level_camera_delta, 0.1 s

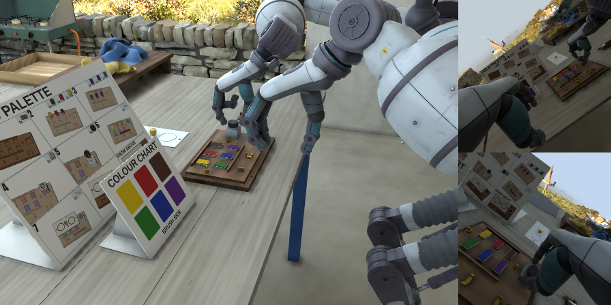R 9 467 1059, 0 100 0, -98 0 21, 19, tips 21 31 154, 26 84 154, 9 56 87. L 102 348 685, 1 100 0, 93 -1 -38, 59, tips 21 -18 153, 30 -98 155, 6 -98 155. Base. Camera 540, 0 48 88, 100 1 0

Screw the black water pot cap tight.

R500501500500500500491t483508500i516493500m500500500 L500500500500500500501t500500500i500500500m500500500
